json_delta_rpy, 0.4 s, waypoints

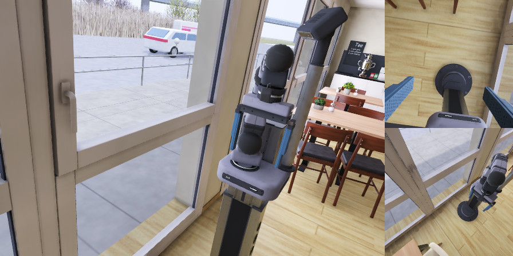R 381 118 1235, 0 0 -100, 0 -100 0, 128. Camera 1063 300 1556, -80 -47 -37, -55 82 14

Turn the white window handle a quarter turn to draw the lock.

{"arm": {"position": {"x": 0.0, "y": 0.0, "z": -55.8}}}
